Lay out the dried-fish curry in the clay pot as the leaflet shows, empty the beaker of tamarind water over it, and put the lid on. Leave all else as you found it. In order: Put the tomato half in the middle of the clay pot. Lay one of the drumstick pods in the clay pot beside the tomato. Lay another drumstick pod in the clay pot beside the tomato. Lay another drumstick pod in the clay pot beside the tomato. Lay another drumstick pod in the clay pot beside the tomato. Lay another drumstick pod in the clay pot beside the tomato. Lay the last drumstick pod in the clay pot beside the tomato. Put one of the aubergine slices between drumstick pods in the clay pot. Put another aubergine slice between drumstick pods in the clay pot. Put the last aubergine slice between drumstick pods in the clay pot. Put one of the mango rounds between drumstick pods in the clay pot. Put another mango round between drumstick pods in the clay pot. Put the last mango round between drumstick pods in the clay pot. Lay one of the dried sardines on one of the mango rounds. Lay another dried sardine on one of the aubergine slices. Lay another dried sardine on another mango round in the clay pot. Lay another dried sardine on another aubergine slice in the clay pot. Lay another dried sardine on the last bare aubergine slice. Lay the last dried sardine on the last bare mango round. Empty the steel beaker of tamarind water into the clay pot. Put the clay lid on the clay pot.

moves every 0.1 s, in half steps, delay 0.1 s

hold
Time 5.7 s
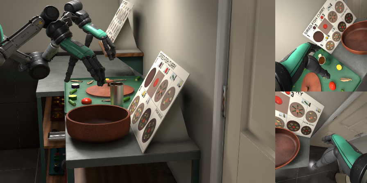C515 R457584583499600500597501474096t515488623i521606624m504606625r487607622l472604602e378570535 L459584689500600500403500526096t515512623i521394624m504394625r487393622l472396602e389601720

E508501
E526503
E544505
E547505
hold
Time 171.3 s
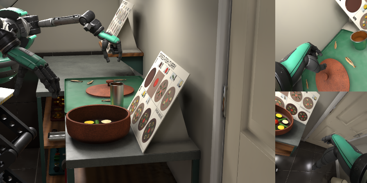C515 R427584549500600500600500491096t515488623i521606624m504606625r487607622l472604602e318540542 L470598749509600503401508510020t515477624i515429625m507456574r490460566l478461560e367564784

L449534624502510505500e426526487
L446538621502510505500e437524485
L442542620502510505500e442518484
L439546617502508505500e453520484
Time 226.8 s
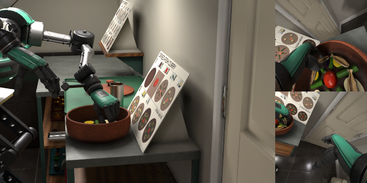C515 R427584549500600500600500491096t515488623i521606624m504606625r487607622l472604602e318540542 L474633614519598489437521575010t515471624i515437626m507455563r490457556l478458551e439575721

Lt500505500i499495500m500501502r500501501l500501501
Lt500503500m500499504r500501502l500500503
Li500497500m500500505r500502506l500501504
L500492500m500501503r500501504l501503504
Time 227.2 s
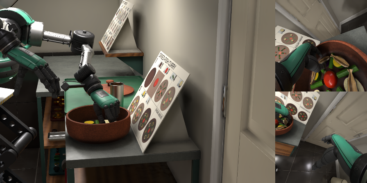C515 R427584549500600500600500491096t515488623i521606624m504606625r487607622l472604602e318540542 L474633614519598489437521575017t515475624i515431626m507455567r490458559l478459554e439575721

L500482500m500503505r500501507l501502505
L499470504
L496460511m499500505r500501503
L491456527t500502500i500498500r500500501l500500502
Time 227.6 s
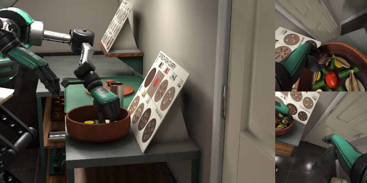C515 R427584549500600500600500491096t515488623i521606624m504606625r487607622l472604602e318540542 L474629614519598489437521575016t515475624i515431626m507458571r490459565l479461558e439574721

L484456547501504503500r500500501
L478458571501508503500t500502500e486464573
L472458588503510503500m500500501e476458589
L470460602505512504500e463460602
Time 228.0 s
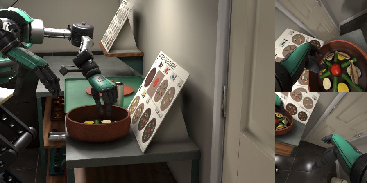C515 R427584549500600501600500491096t515488623i521606624m504606625r487607622l472604602e318540542 L471620625518598488440520577019t515477624i515429626m506456574r490460566l478461560e438568731

L470460614505516504500e447462611
L471462621506520506500e432464614
L476466627506520506500e419468608
L483468625506520506500
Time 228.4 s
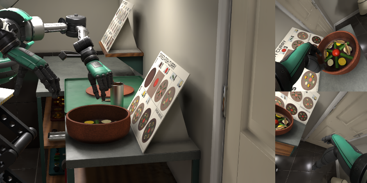C515 R427584549500600500600500491096t515488623i521606624m504606625r487607622l472604602e318540542 L465612648515598490448516584019t515477624i515429626m506457574r490460566l478461560e428561753

L488478621507520504500
L494480616507522504500
L500484618507522504500
L506486620507522504500
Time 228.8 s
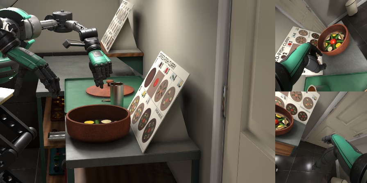C515 R427584549500600501600500491096t515488623i521606624m504606625r487607622l472604602e318539542 L462607672512599492460512591019t515477624i515429626m506457574r490460566l478461560e410558770

L512490625507522504500
L517494629507522504500
L525500631507522504500
L529508630507520504500
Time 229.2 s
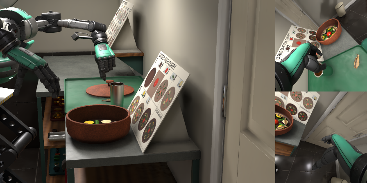C515 R427584549500600500600500491096t515488623i521606624m504606625r487607622l472604602e318539542 L465606701509600496475506597019t515477624i515429626m506457574r490460566l478461560e393560779

L534520630508520503500
L531542614506518502500
L524568591506516502500
L516580558506512502500
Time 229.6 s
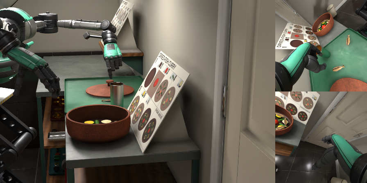C515 R427584549500600500600500491096t515488623i521606624m504606625r487607622l472604602e318539542 L470611722507600498486503599019t515477624i515429626m506457574r490460566l478461560e391561780

L509572530504508501500
L504550512503506499500e511498498
L501524503e503496499
hold
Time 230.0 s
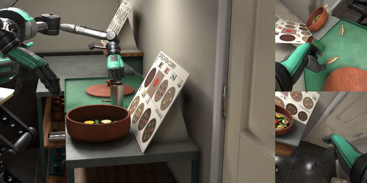C515 R427584550500600500600500491096t515488623i521606624m504606625r487607622l472604602e318540542 L472624728507600500492501600019t515477624i515429626m506457574r490460566l478461560e393563779

hold
hold
hold
L487522500497502501500
L475544498497506501500
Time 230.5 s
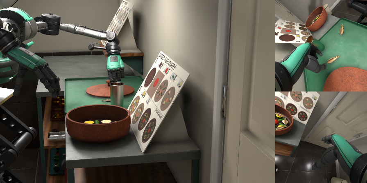C515 R427584549500600500600500491096t515488623i521606624m504606625r487607622l472604602e318540542 L472625728507600500492500600019t515477624i515429626m506457574r490460566l478461560e393562779

L475560498496508501500
L484558499
L492550499
L496536499
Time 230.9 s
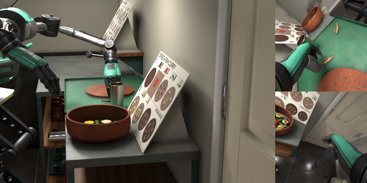C515 R427584549500600500600500491096t515488623i521606624m504606625r487607622l472604602e318540542 L468635728507600498496502600019t515477624i515429626m506457574r490460566l478461560e392564779

L498518499
hold
hold
Lt501498500i500504500
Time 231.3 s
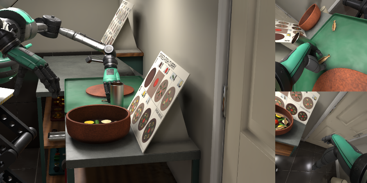C515 R427584549500600500600500491096t515488623i521606624m504606625r487607622l472604602e318540542 L467639728507600498496502600019t514477624i515429626m506457574r490460566l478461560e393565779

Lt501495500i500506500
Li500506500
Li500506500
Lt500496500i500506500
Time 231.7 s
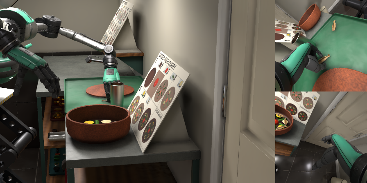C515 R427584549500600500600500491096t515488623i521606624m504606625r487607622l472604602e318540542 L467639728507600498496502600015t515475624i515434626m506457574r490460566l478461560e393565779

Lt500496500i500506500
Lt500495500i500507500
Lt501494500i501507500
Lt501497499i501503499
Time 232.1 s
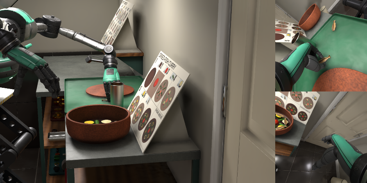C515 R427584549500600500600500491096t515488623i521606624m504606625r487607622l472604602e318540542 L467639728507600498496502600009t514473625i515441626m506457574r490460566l478461560e393565779

Lt501493498i501507497m500500498r500500499l500500499
Lt501490497i501509496m500500497r500500497l501500497
Lm500500497
Lt501489498m500500497r500500497l501499497
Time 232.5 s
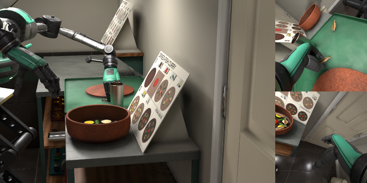C515 R427584549500600500600500491096t515488623i521606624m504606625r487607622l472604602e318540542 L467639728507600498496502600008t515473624i516443625m506456573r490460565l479461559e393565779

Lm500500497r500500497l501500497
Lm500500497r500500497l500500498
Lm500500497r500500497l500500498
L500496500
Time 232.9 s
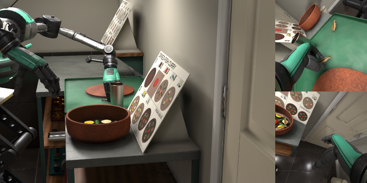C515 R427584549500600500600500491096t515488623i521606624m504606625r487607622l472604602e318540542 L467639728507600498496502600008t514472625i516443625m506456569r490460561l479460555e393565779

L500486500m500500497r500499497l500499498
L502470501
L500454500500502500500m500500497l500499498
L499438496500504500500m500500497r499499498
